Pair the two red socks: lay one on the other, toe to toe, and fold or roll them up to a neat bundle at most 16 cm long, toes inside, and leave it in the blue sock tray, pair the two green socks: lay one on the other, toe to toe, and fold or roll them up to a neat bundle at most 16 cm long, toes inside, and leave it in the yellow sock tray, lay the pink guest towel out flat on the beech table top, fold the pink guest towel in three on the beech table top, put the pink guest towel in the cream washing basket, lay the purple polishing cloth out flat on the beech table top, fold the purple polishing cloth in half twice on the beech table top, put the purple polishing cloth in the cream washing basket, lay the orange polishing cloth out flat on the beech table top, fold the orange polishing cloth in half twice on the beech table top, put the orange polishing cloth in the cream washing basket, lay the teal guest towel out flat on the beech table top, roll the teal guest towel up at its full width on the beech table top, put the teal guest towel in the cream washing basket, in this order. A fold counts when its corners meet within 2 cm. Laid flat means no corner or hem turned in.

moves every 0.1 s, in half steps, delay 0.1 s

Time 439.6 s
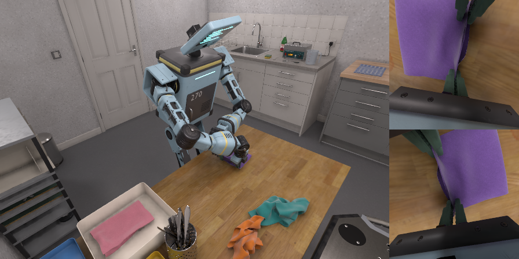C532 R558721487504597526570479568007e487640454 L536722507517598512433521429003e574661560

R500504500500500500500
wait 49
R500496500499500502500 L501496503499498502500
R501486503496500502500 L502486504498500503500
R504474505495500504495 L506474506496500507500
R508466507494498506500 L507464508494500506500
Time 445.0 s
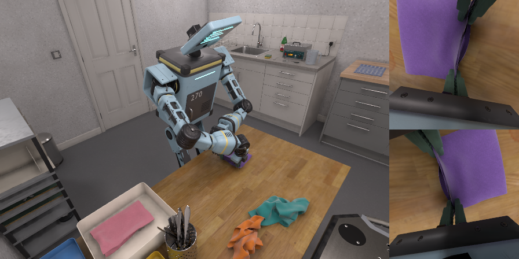C532 R558719488502597524570481569006e488639453 L537720507515598511432519429003e575661561

R511460509493498508500 L510458510493500505500e535488516
R512458511492498507500 L514456512494500506500
R515458513494498506500 L514460515493500508500
R514464515494500506500 L513466514494500506500
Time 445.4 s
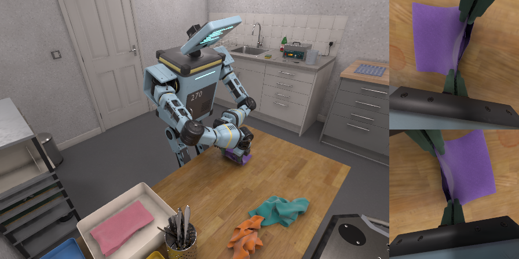C532 R560712489498598520570487570002e492634454 L539712509512599507432513428003e582659564

R510478510495500504500 L509478508
L503492502499500502500
hold
R498500499 L498502499
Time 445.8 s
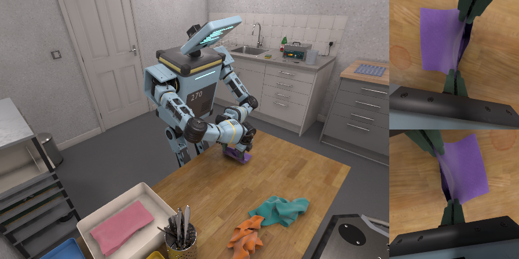C532 R562707492495598517570491571002e496632455 L541708511508600504432508428003e586658567

hold
hold
L500500500
R499502497502500501520
R494504494503500499500
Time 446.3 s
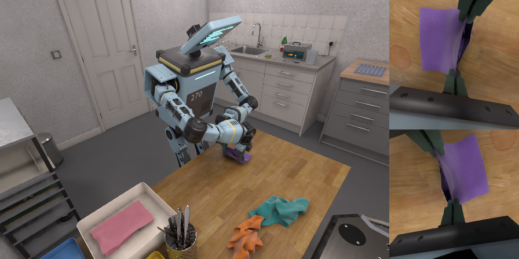C532 R562706492495598517570491571002e496632455 L541708511509600504432508428003e586658567

R489508491504500498530
R485512489503502495500 L498502499
R485518489503502495513 L497506498
R487524495504500498500 L497510498
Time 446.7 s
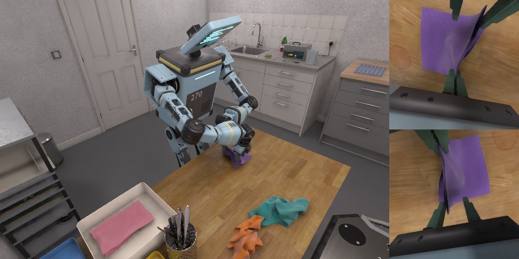C532 R560708490497598519570488570042e493633453 L541708511508600504432508428003e586658567

R491530499503500499500 L498512496
R496534500 L499512497
R498532499 L498510499
R497530501 L498510499
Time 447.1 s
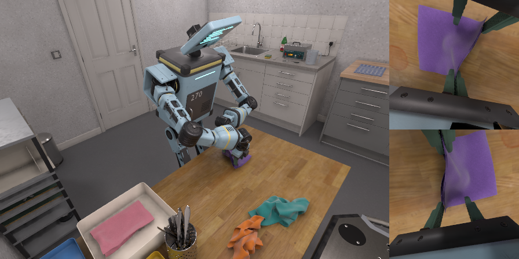C532 R558714489499598521570486570050e490636453 L540710510508600504432508428003e585659567

R497520501500500500503 L498508499
R500510500 L498504499
hold
hold
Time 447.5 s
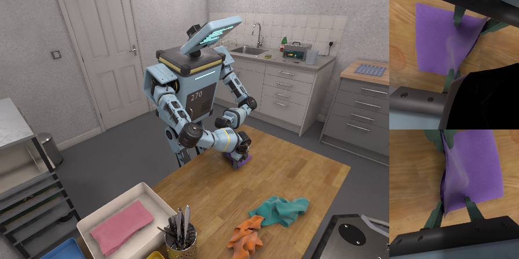C532 R558718489498598521570486570050e490638455 L540712510509600504432508428003e584659567

R500500500500500500503
R500500500500500500495
hold
hold
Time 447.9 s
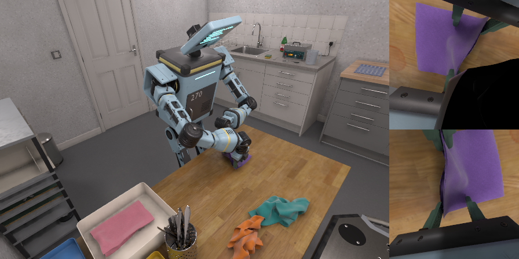C532 R558718489498598521570486570050e490638455 L540712510508600504432508428003e584659567

hold
R495500497496498500512 L503492499
R491500492492498502522e501488494 L505484499
R487502490494500503500 L504480500
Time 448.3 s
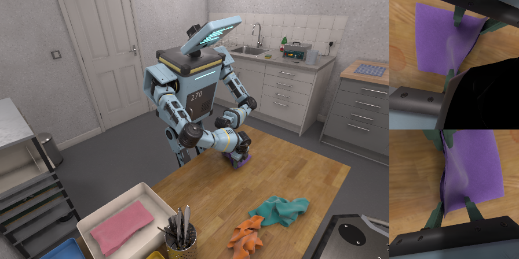C532 R558718489498598520570487570055e490638454 L540711510508600504432508428003e584659567

R488504493496500502500 L502480504
R490508497496500502500 L504478505
R497508501496500502500 L502480504
R500508500 L503484502e510486494
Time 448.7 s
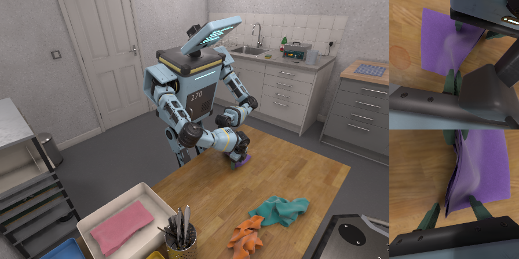C532 R555719487496599516570491571070e490637454 L541706510508600503432508428003e586658567

R500508500499498502500 L502488501
Le507488495
hold
hold
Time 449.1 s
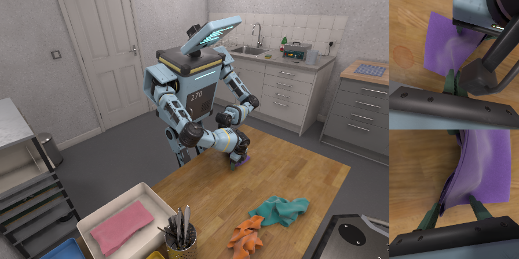C532 R555721488495599515570493572070e491638455 L541704511508600504431508428003e587656566

hold
hold
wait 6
R495496501509502505505
R486492504515502511500
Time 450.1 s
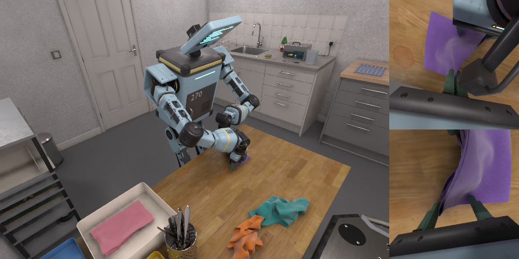C532 R555721488495599515570493571070e491638455 L541704511508600504432508428003e587655566

R481496505511500509500
R478502506505500503485
R481504505498500503500
R486506504495498504479
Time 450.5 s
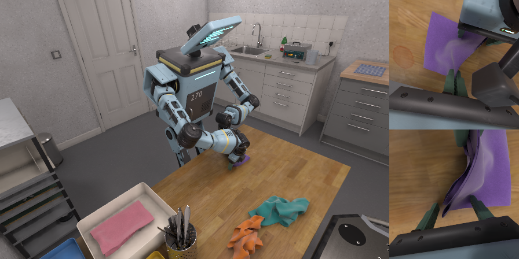C532 R551720488490597522571491570066e489638454 L541704511508600504432508428003e587655566

R497506505
R504504505499500502490
R507502504
R506500506500500500490
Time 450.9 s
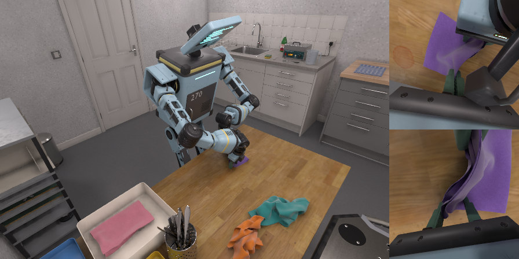C532 R551721489488597520570494571043e490639455 L541704511508600504432508428003e587655566

R508500507501500498490
R509500505501500498493
R509500505503500499500
R508500507503500499500
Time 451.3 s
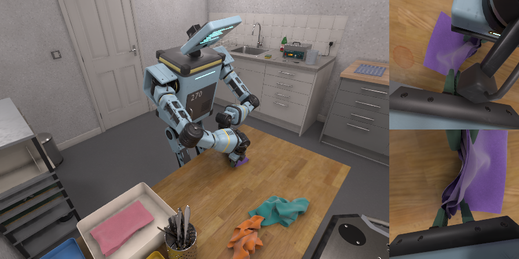C532 R552721491489597520570493571026e491639455 L541704511508600504432508428003e587655566

hold
hold
hold
R500500500500500500505
hold
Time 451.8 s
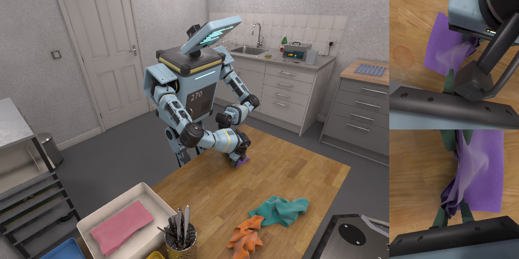C532 R553721491489597521570492571026e492639456 L541704511508600504432508428003e587655566

R498498496498500499514
R492494491496500502500
R490490485496500502518
R490486485496500500500
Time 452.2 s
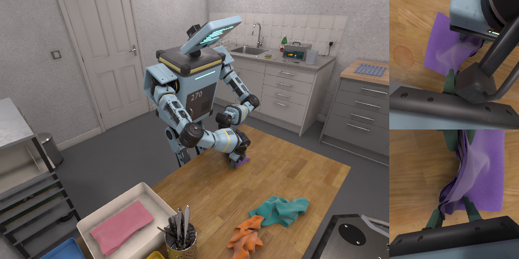C532 R552720490489597520570493571045e491639455 L541704511508600504432508428003e587655566

R495480485497500498513 L500504500
R499474486496498500500 L498508499
R505470484494498499500 L496516495
R507468481493500500500e504474489 L492526491
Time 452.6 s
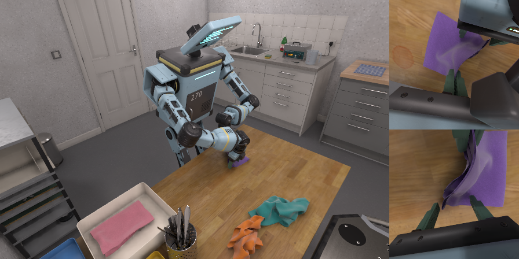C532 R551716487489598517570495571072e490636453 L541705511508600504432509428003e587656566

R507470481493500500500 L490534490
R507474483493498500500 L490536490498500503500
R505482487496498500496 L490534490495500504500
R504492493 L489534491
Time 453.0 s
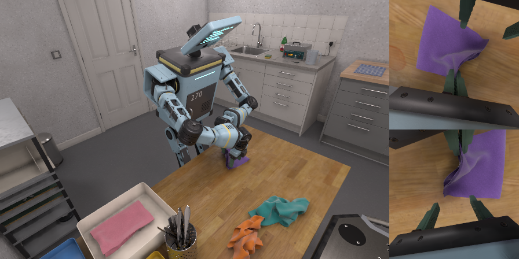C532 R552710483489599512569499572072e490631451 L539711509508600503431508428003e584658565

R502500497 L489530491496500502500
L492528491495500504500
L495524493
L496518495
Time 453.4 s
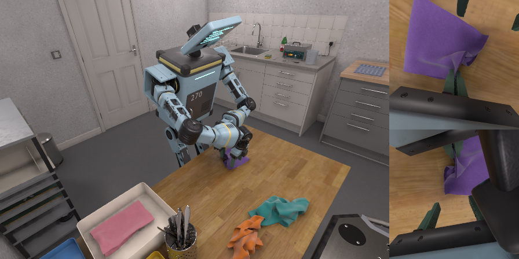C532 R553709482489599511569499572068e491631451 L537718506505600501431504427003e582660566

L496510495
hold
hold
hold
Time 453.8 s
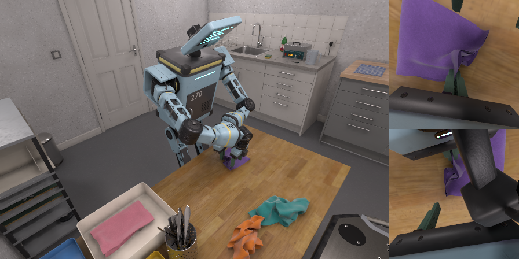C532 R553709482489599511569499572068e491631451 L536721506505600500431504427003e581661566

hold
hold
R496502502499502497503 L493500505498500499500
R494504506499502495497 L485500510497500498500
R489506507498500492500 L479500516496500495500
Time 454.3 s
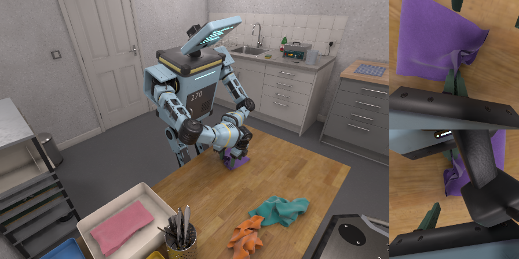C532 R553709482489599511569499572068e490631451 L536721506505600500431504427003e581661566

R486508508498500492500 L474498517494500494500e495502501
R485508510496500491500 L470498515494500494500
R486508513495500493500 L471498514492500493500
R485512514495500493500 L474500517494500494500
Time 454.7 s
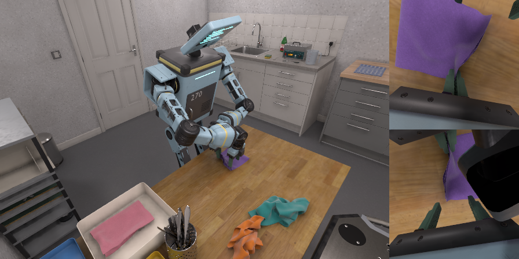C532 R550711484496600509569496572065e486631449 L530720509509599496431503427003e579662567

R486512513496500491497 L477500517494500494500
R489510512496500491507 L481502512494500494500
R491508508495500493500 L486502508496500495500
R494506506
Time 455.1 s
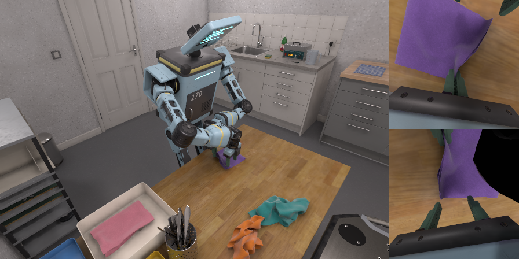C532 R547713487502600506569494572062e483633448 L525720512514599491431503427003e576664567

hold
hold
hold
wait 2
R494502503500506500500
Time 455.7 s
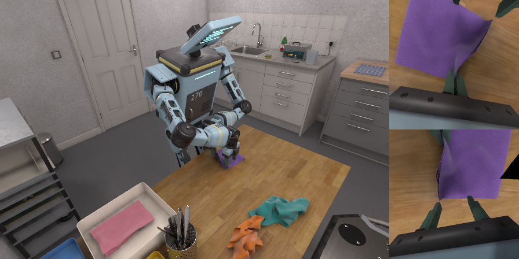C532 R546714488504600504569494572062e483633448 L525720513515598491432503427003e576665567

R485504505500512500500
R478506506500514500500
R475510507500514500500
R475514507499514502500
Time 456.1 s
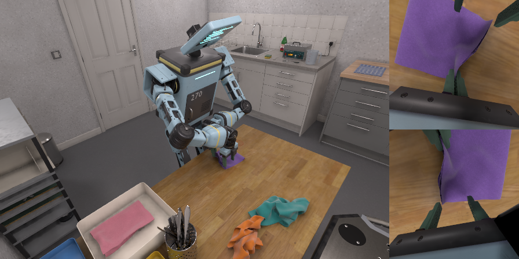C532 R544714489504600504574494567062e481634448 L525720513515598491432503427003e576665567

R479518509499514502500
R485518505500514500500
R494518503500514500500
hold
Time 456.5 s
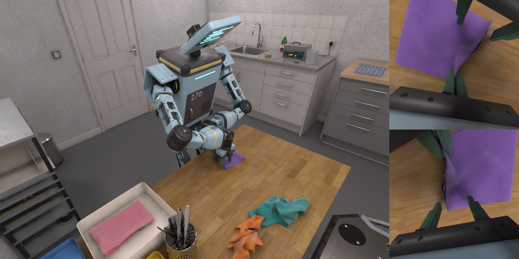C532 R539718490504600503580495559062e478637448 L525720513515598491432503427003e576665567

R500504500
hold
hold
R500506500
R500510500
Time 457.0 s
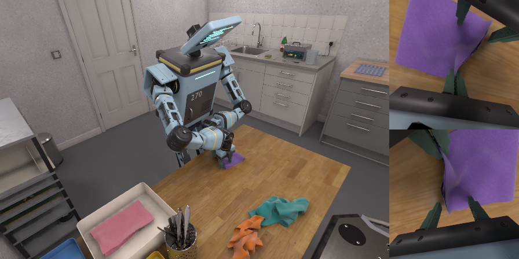C532 R539719490504600503583495556062e478638448 L525720513515598491432503427003e576665567

R500512500
R500510500500500500493
R502508504e506498501
R506504506501500498489
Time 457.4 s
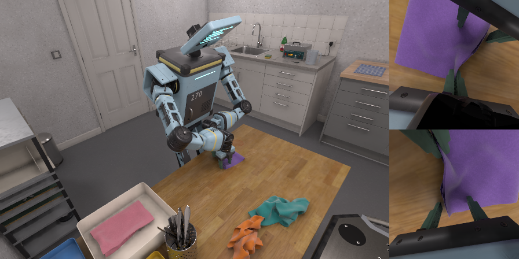C532 R539722490504600503583495556055e478639449 L525720513515598491432503427003e576665567

R508502507
R509502505501500498490
R510502506502500497490
R509502505501500498493
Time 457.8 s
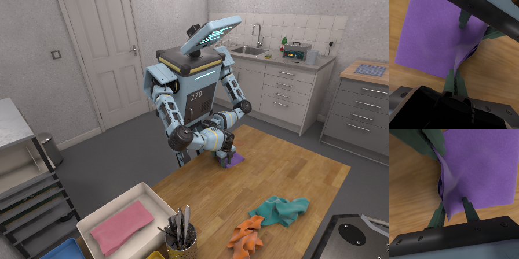C532 R540722491504600503583494556039e479639449 L525721513515598491432503427003e576665567

R509502505502500497500
R507502504
R505502503
hold
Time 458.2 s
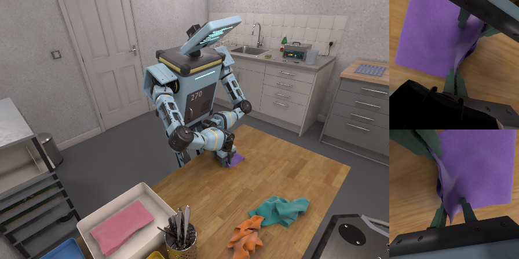C532 R541722492506600504583493556032e479639450 L525720513515598491432503427003e576665567

hold
R502502501501500498505
R502502501501500498492
R503504502501500498490
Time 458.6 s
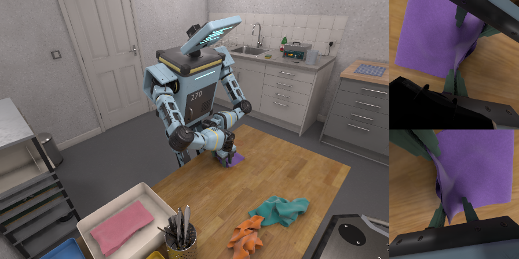C532 R542722492506600504583493556037e480639450 L525721513515598491432503427003e576665567

R505504503502500497490
R509504505504500493490
R512504507504500493490
R511504509503500495490
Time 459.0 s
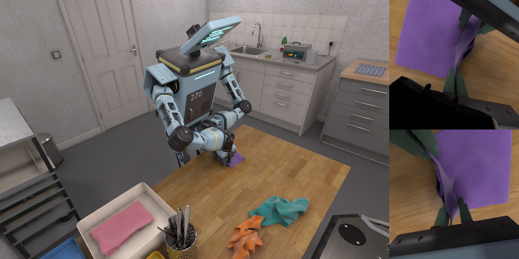C532 R542722493508600505583491556022e479639450 L524720513515598491432503427003e576664567

R510504506503500495491
R509504505
R507506504501500498497
R507506504500500500495
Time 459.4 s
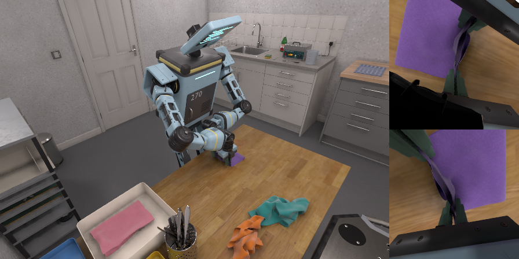C532 R544722494511599507582487556005e479640450 L525720513515598490432503427003e576665567

R503506499500500500500
L499500502
R501506498
hold
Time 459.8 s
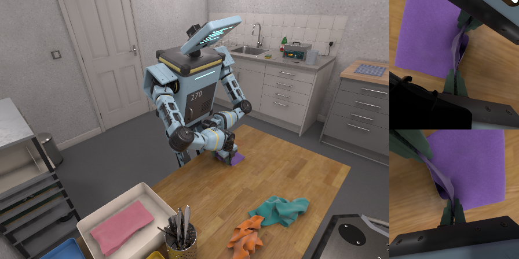C532 R545722494511599507582487556004e480640450 L525720513515598490432503427003e576664567

hold
R503496499499498502500 L501496503500502500500
R502486501498496503500 L501490505500504500500
R508474502497494505500 L504478509502506501500
R510464503499492506500 L509470512
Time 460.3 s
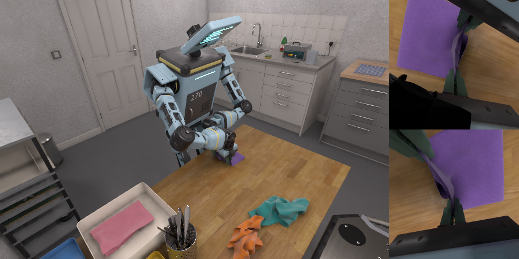C532 R545720495509599507581489558004e481640450 L525719513515598490430503429003e577664567

R513456505500490507500 L514464512502504501500
R514454508500490507500 L514462515503504502500e525484501
R516454509500490507500 L516458516505504503500
R515458511500492507500 L514462515505504503500
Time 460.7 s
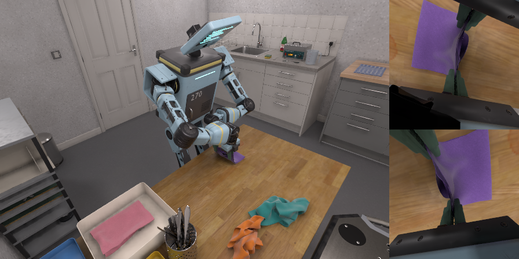C532 R548711497503600507577493563004e485635450 L528711516514599491428504431003e581662568

R510472506 L508478509503504502500
R504488500499498502500
L499500502502500501500
hold
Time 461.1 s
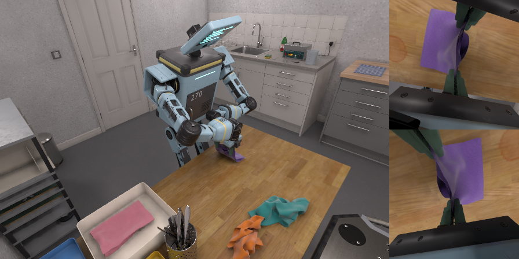C532 R549707498500600508575495566004e489633451 L530707518513599492426504432003e584660568

hold
hold
R507486500 L502490504
R511472502499498502500 L508478507501498503500
R515460502 L510468506501498505500e521480496
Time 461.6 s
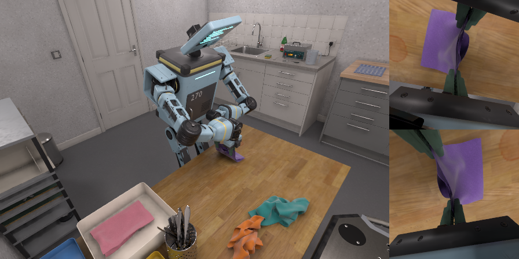C532 R549706499500600508575495566004e489632451 L530706518513599493427504432003e584660568

R517456503499498502500 L510462506502498504500e530464485
R516450500499496502500 L511452502502498504500e532454477
R514444496501496503500 L510448499502498504500e530450476
R511438493 L510444494502498504500e530440471
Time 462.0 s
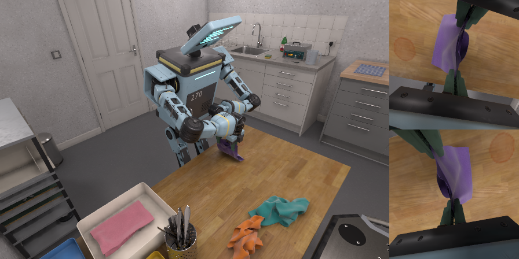C532 R552697500499600507574496567004e492628451 L533697519510599493428503431003e590653566

R510434487499498502500 L508438491502498504500e531428467
R507434481499496502500 L505438487502498504500e525422464
R504436477501496503500 L502438480501498503500e521418464
R500436472501498503500 L499440474501498503500e514416464
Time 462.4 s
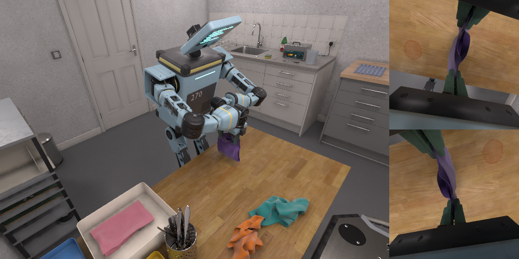C532 R554684498497600507573497569004e494621449 L535684517509599494429502430003e596638559

R497440466499498502500 L494444471502498504500e503430467
R492446463499498502500 L489450468502498504500
R488454461501498503500 L485456466501498505500
R486460460501496503500 L483464465
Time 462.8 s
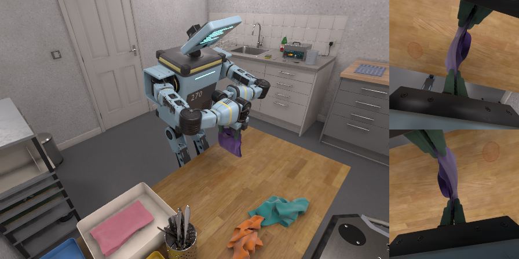C532 R553672491496600508571498570004e491614446 L534672511507600496430502429003e597624551

R485468461 L483474465501498503500
R485476466498498503500 L483482469501498503500
R486482469e483480490 L484488472501498503500
R491490479499498502500 L488494484
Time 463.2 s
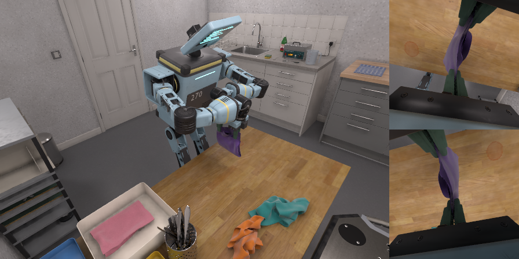C532 R550666484494599508570499571004e486610443 L530666503505600496431500428003e592621547

hold
hold
hold
L500502500
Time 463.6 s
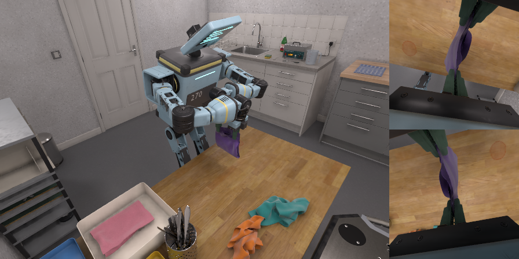C532 R549665482493599508569500572004e485609443 L529665501504600496431500428003e591620545

hold
hold
hold
hold
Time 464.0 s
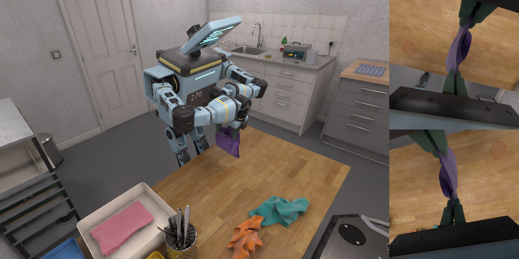C532 R549665482493599508569500572004e485609443 L529665501504600496431500428003e591620545

hold
B500498500
B499495500
B499493500
